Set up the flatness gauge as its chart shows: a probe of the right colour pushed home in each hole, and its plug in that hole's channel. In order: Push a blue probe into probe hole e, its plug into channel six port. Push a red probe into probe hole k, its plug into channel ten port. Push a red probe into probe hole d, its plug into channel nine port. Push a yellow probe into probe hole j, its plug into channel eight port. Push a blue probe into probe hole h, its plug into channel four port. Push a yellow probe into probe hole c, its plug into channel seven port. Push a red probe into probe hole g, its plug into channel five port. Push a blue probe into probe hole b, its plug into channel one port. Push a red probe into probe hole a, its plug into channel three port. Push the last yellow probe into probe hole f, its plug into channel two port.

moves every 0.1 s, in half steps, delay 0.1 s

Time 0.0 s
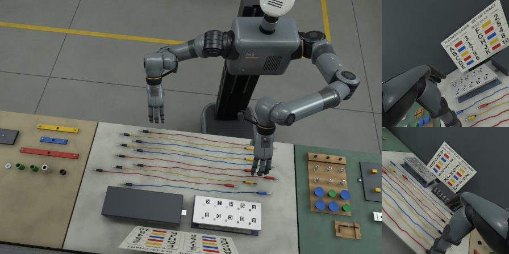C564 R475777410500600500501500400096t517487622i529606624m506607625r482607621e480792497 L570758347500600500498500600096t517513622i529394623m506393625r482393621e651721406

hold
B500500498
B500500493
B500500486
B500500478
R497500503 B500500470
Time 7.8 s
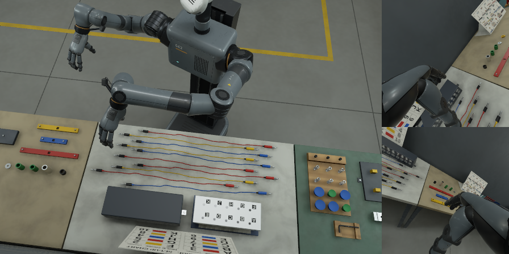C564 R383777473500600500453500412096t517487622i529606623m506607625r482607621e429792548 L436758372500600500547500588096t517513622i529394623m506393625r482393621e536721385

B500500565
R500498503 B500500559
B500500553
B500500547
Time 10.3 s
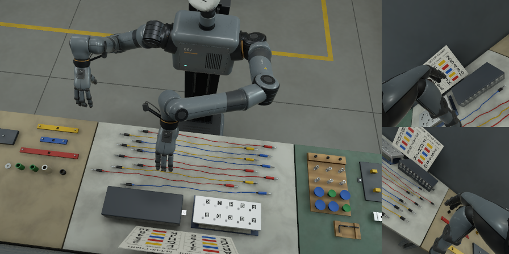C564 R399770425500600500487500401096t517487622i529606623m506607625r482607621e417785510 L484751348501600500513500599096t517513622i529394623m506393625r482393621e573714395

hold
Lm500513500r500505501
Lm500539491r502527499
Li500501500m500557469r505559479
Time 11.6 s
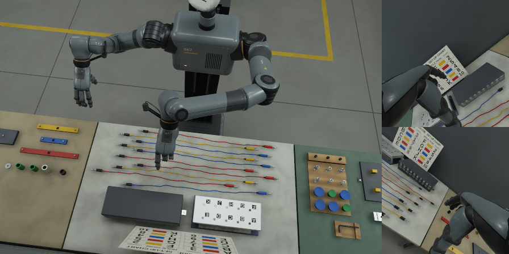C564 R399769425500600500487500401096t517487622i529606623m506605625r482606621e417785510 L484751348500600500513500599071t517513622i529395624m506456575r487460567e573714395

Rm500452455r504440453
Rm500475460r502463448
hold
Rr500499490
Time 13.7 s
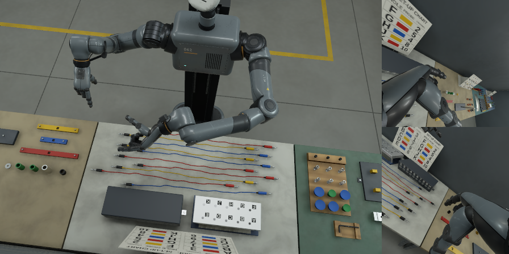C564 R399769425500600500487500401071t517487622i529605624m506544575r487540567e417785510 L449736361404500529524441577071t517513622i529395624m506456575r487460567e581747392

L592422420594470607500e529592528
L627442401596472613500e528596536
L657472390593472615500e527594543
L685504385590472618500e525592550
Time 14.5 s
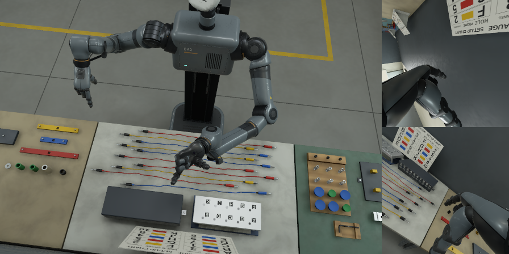C564 R399770425500600500487500401071t517487622i529605624m506544575r487540567e417785510 L512723318511433427595485528071t517513622i529395623m506456575r487460567e594783409

L702646462553452601500e505558561
L689664483549446591500e498552559
L667670509545446581500e494546555
L645670529541446571500e494540552
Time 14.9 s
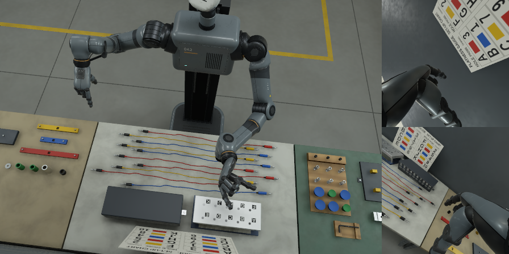C564 R399769425500600500487500401071t517487622i529605624m506544575r487540567e417785510 L552751309562487422577529557071t517513622i529395623m506456575r487460567e596796422

L624660546537448561500e494534546
L604644556533450551500e494528541
L583626560530454544500e493522537
L564604560526460536500e493516531
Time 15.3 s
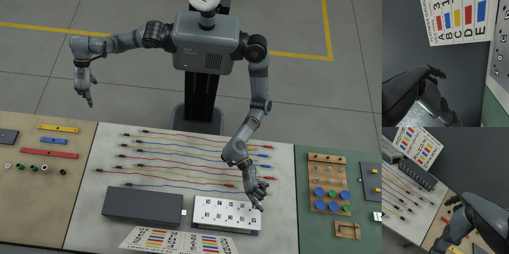C564 R399769425500600500487500401071t517487622i529605624m506544575r487540567e417785510 L583787316579542454532535588071t517513622i529395623m506456575r487460567e596804433

L548584554522468526500e496512525
L532562544516476518500e495510518
L522540529511482512500e497506511
L511520515507490507500
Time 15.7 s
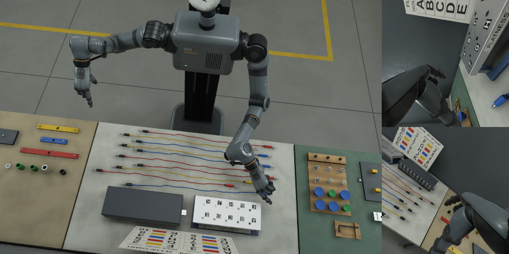C564 R399769425500600500487500401071t517487622i529605624m506544575r487540567e417785510 L596810330573566486499522598071t517513622i529395623m506456575r487460567e596807439

hold
L500500500
hold
hold
R501488499t500504501i499491501e490488501 L500498500t500496501i499509501
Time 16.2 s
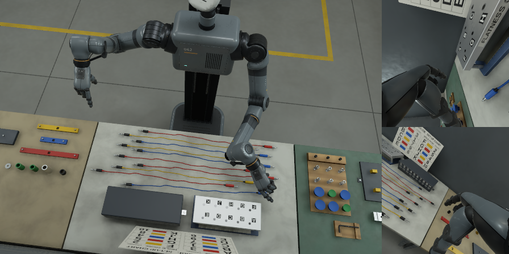C564 R399769425500600500487500401071t517487622i529605624m506544575r487540567e417785510 L598813332572569491494519598071t517513622i529395623m506456575r487460567e595807439

R505478490500498503500t500510502i499485502e481474504 L500496500t500490502i499515502
R515478467495494510500t500511502i499484498e474464502 L500500500t500489502i499516498
R526484443492490515500t500512500i499487492e472466490 L500506500t500488500i499513492
R535502423491486519500t500511496i499488486 L500514500t500489496i499512486
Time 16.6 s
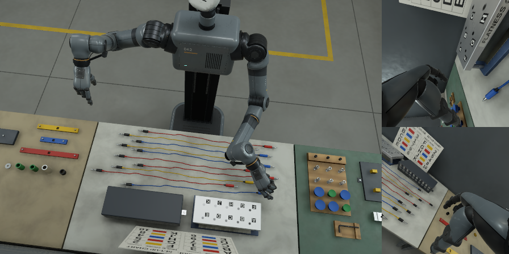C564 R400766422497600499489498401056t517495624i528591625m506544575r487540567e413780511 L598813332572569491494519598056t517505624i528409625m506456575r487460567e595807439

R540520411489484524500t500510491i499490487 L499518499t500490491i499510487
R542536410488484522500t500512485i499490492 L499522499t500488485i499510492
R543546414488484522500t500511487i499490497 L499524501499500501500t500490487i499510497
R541554418488486522500t500510492i499493499e493500471 L499522501t500490492i499507499
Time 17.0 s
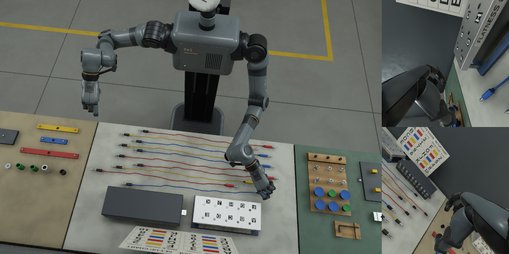C564 R408769404482598491500491400034t517510616i527576610m506544575r487540567e408775506 L598816332572569491494519598034t517490616i527424610m506456575r487460567e595807440

R540558419488486522500t500510497i499495500e494504467 L500522500t500490497i500505500
R538562421486484521500t500505499i500496500 L500522500t500494499i500504500
R538566424488486519500t500503500 L500522500
R537570428488486519500t500501500 L500518500t500499500
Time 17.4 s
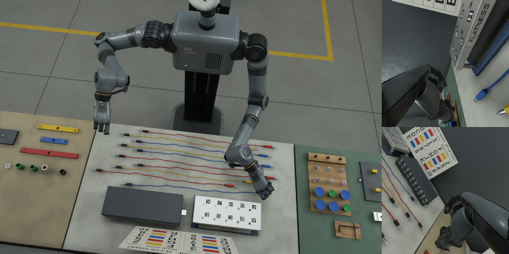C564 R415781386468593482513485402018t517522608i526568609m506544575r487540567e406774499 L597821332571569491493520598018t517478608i526432609m506456575r487460567e595808441

R535572429489486518500t500502500 L500518500t500498500
R534576430489486518500t500502500 L500520500t500497500
R534578430489488518500t500502499i500498499m500500499 L500520500t500500499i500501500
R534580433491488517500t500502500i500501500m500499500 L500520500t500498499i500503498m500500498r500500498
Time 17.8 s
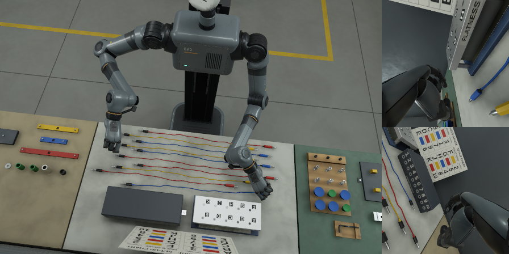C564 R421796370457586473524482405015t517524608i526566609m506544575r487540567e406778489 L597825332571569491493520598015t517476608i526434609m506456575r487460567e595808442

R534582436491488517500i500501500m500500501 L500520500t500499500i500499500m500501500r500500499
R532584438491488517500m500500501 L499520501i500499500m500500501
R532584440491488517500 L499520501m500500501r500500501
R532584443491488514500 L500522500
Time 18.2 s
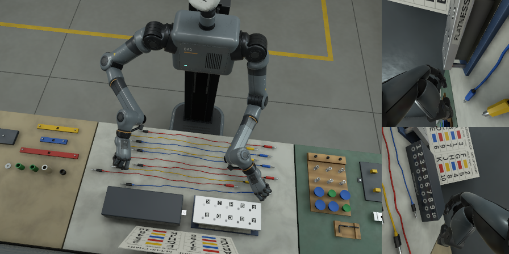C564 R427814356449578465534480408013t517526608i526567609m506544575r487540567e413788479 L597830332571569491493520598013t518474607i526434609m506457575r487460566e595808443

R527582447492490512500 L500524500
R523572457494492511500 L500524500
R518560470494492508500 L500522500
R511542482 L500518500
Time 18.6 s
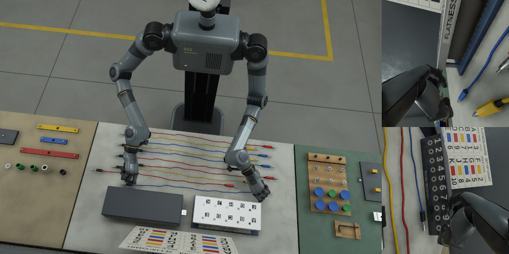C564 R432829346445572458541480411013t517526608i526567609m506544575r487540567e423797471 L597834332571569491493520598013t518474607i526434609m506456575r487460567e594808443

R506526492499498501500 L500514503
R503512497 L499506501
L500502500
hold
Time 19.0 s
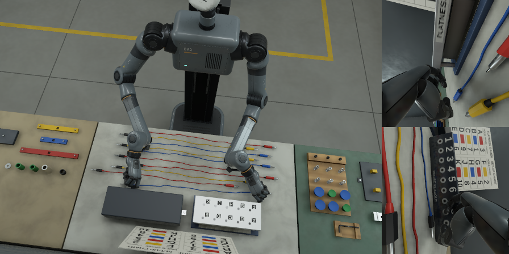C564 R434837342444569455544480413013t517526608i526567609m506544575r487540567e427800470 L597838332571569491493520598013t518474607i526434609m506456575r487460567e594809443

hold
hold
R497506500 L501506501
R496512498499500501500 L500516503
R497520497 L500524503
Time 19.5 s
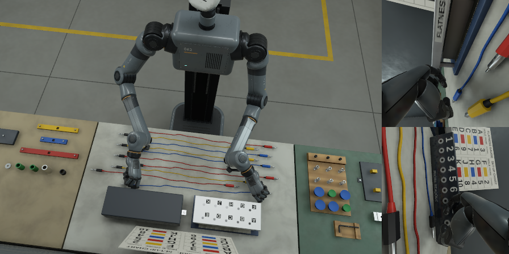C564 R433838342444569455545480413013t517526608i526567609m506544575r487540567e427800470 L597839332571570491493520598013t518474607i526434609m506456575r487460567e594809443

R496524496 L500526503500498500500
R499526496 L500526503
R499524496 L500524500
R499518499 L500518500
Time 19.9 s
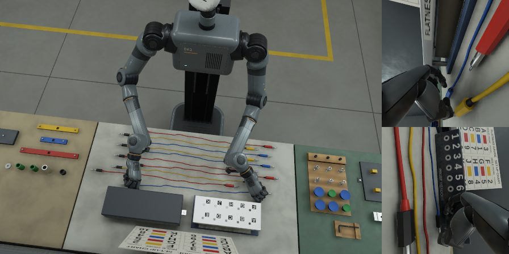C564 R433843341443569455545479413013t517526608i526567609m506544575r487540567e430802470 L597844333572569492493520598013t518474607i526434609m506456575r487460567e594809444

R500510500 L500510500
hold
R500502500 L500504500
hold
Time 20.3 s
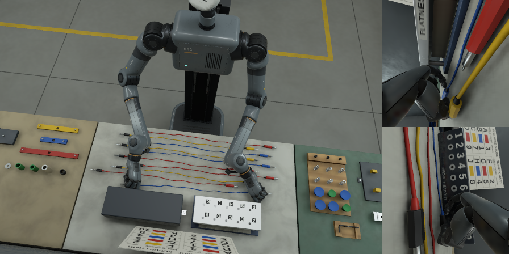C564 R433845341443569455545479413013t517526608i526567609m506544575r487540567e431803469 L597846333571569491493520598013t517474607i526434609m506456575r487460567e593809444

L501502501
Lt501500501
hold
hold
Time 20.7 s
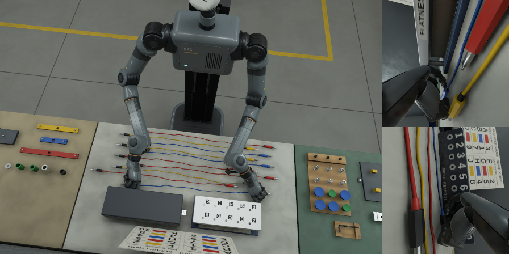C564 R433845341443569455545479413013t517526608i526567609m506544575r487540567e431803469 L597846333571570491493520598012t517474607i526434609m506456575r487460567e593809444

hold
hold
R500502500
R500504500 L501504499
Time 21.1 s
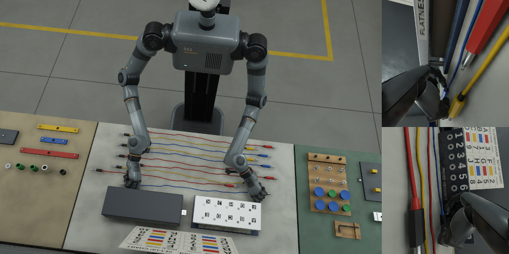C564 R433845341443569455545479413013t517526608i526567609m506544575r487540567e431803469 L597846333571570491493520598012t517473608i526434609m506456575r487460567e593809444

R501506499 Lt502501501
R501508499 L501506501
hold
R500504500
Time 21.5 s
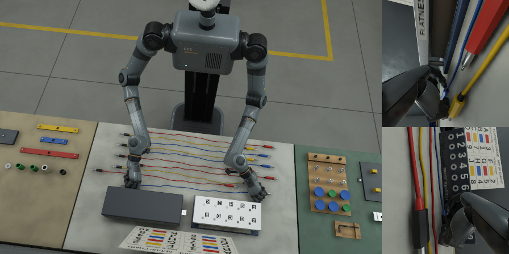C564 R433846341443569455545479413013t517526608i526567609m506544575r487540567e432803469 L597846333571569491493520598012t517473608i526434609m506456575r487460567e593809444

Lt502502501
hold
Rt501500500i500499500 Lt502501501
Rt501505500i500495500 Lt501496500i500505500
hold
Ri500495500
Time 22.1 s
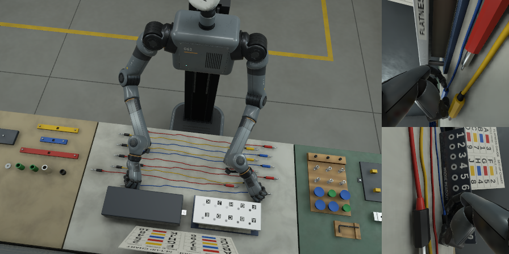C564 R433846341443569455545479413009t517528607i526564609m506544575r487540567e432803469 L597846333571570492493520598010t517472607i526436609m506456575r487460567e593809444

R501504499i499495500 Li500505500
R501506499t500497500i500499500 Lt500498500
Rt501499499i500498498m500500498r500500499 Li499505500
R499508501501500501500t501502498i500496497m500500497r500500497 Lt500498500i499505500
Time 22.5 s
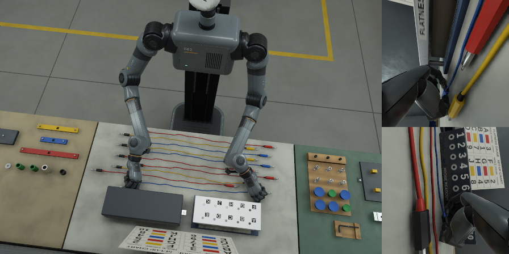C564 R433846341443569454545479413006t517530607i525561609m506544575r487540567e432803469 L597846333571570491493520598004t517469607i525440609m506456575r487460567e593809444

Rt501505498i499494497 Lt500499500i500500501
Rm500500497r500500497 Lt501499499i500501499r500500499
R500506500i500496500m500500497r500500497 Lt501497498i500503498m500500497r500500497
Rt501505499m500500497r500500497 Lt501495497i500505497
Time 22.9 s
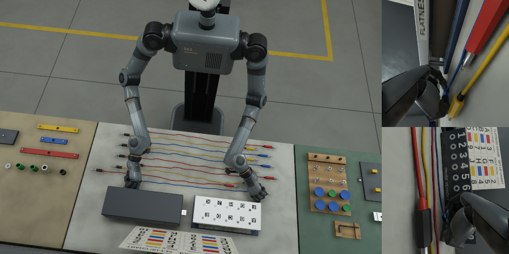C564 R433846341443569455545480413003t517531606i525558606m506544572r487540564e432803469 L597846333571570491493520598003t517468608i525441609m506456575r487460567e593809444

R500508500m500500497r500500497 L501506499t501496498m500500497r500500497
Ri500496500m500500497r500500497 Lt500495499i499506498m500500497r500500497
Lm500500497r500500497
Rt502506498m500500497r500501498 Lm500500497r500500497
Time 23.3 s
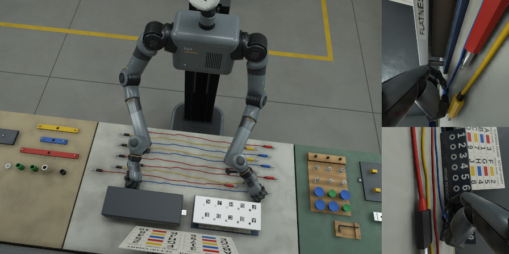C564 R433846341443568455545480413002t517532607i525557607m506544568r487540560e432803469 L597846333571570491493520598002t517467606i525442608m506456571r487460563e593809444

Lm500500497r500500497
Lt501495498m500500497
Ri500496499m500501498r500501499 Lm500500497r500499497
hold
R499504499t502509497i500493498m500501498r500501499 L501500504t501493497i499508496m500500497
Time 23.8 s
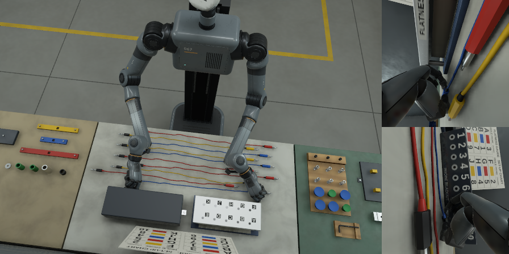C564 R433846341443569455545479413002t517532607i525557607m506544565r487541558e432803469 L597846333571570491493520598001t517467607i525442608m506456567r487459559e593809444

R499496499r500501499 L501490507500500500500t502492497m500499498r500499499
R500480500500496500500t502510496 L495470510498498504500i499509496m500499498
R503460503500494500500t502508496 L484446512497496511500t502495498i500506497r500499499
R510452507501488501500t502505498i500496499 L464428506496494525500
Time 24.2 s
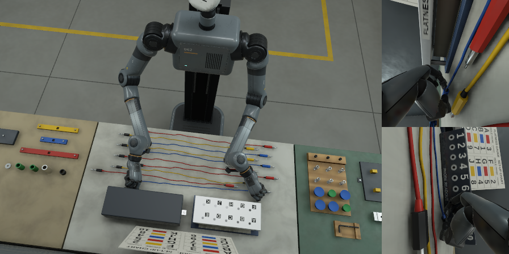C564 R433845341444569454546480413002t516532607i525557608m506545563r486542557e431802469 L597844334570570491492520598002t517467607i525443609m506455564r487458557e594809445

R518456508501480501500t502504498i500497499 L444416492494492538500e470500479
R522468509503474500500m500500501 L427416475491490546500t501493497i499507496e473490457
R524478508503472500500 L422428463491488552500t501492497i499508496e479480443
R525486509503470500500 L418440456491486555500t501493497i499507496e488474437
